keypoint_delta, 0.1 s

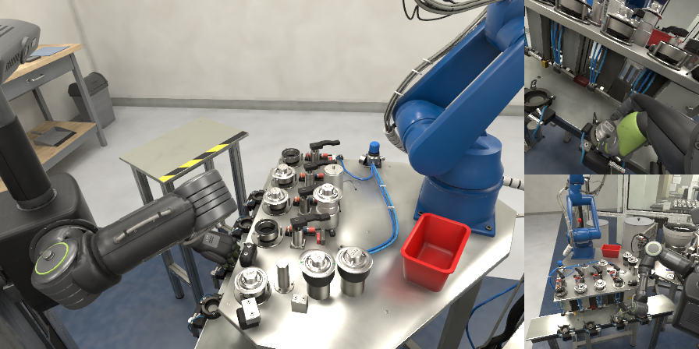R -161 756 737, 9 95 31, 96 -1 -26, 26, tips 16 22 113, 17 78 113, 7 50 71, -12 46 63, -26 44 58. Camera 808, -5 56 83, 100 9 0

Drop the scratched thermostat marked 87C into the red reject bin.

R500474501496500501505500499t500497501i500503500m500500500r500500500l500500500
